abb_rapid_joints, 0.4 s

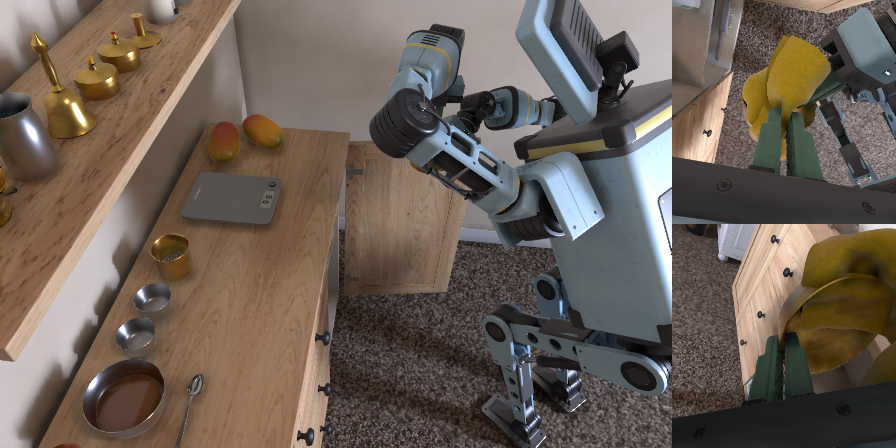R joints 98 13 -65 100 -78 51 -84, 427 164 836, -28 90 -35, 60 44 66, 4. L joints -9 140 71 110 123 -89 -155, 459 180 948, 0 0 -100, -63 -78 0, 7. Torso joints 230. Camera -258 1027 1687, 56 -43 -71, -61 -79 0
T_ROB_R: MoveAbsJ [98.3,13.0,-65.3,100.4,-77.9,50.7,-84.0], vmax, fine, tool0;
T_ROB_R: g_MoveTo 4.2;
T_ROB_L: MoveAbsJ [-9.5,139.9,70.7,109.9,123.3,-89.2,-155.3], vmax, fine, tool0;
T_ROB_L: g_MoveTo 6.9;
Set_torso [229.5];

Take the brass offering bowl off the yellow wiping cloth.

T_ROB_R: MoveAbsJ [98.2,12.7,-65.7,100.4,-78.3,50.3,-83.7], vmax, fine, tool0;
T_ROB_R: g_MoveTo 0.0;
T_ROB_L: MoveAbsJ [-9.9,140.8,71.1,108.8,123.3,-89.3,-155.5], vmax, fine, tool0;
T_ROB_L: g_MoveTo 3.6;
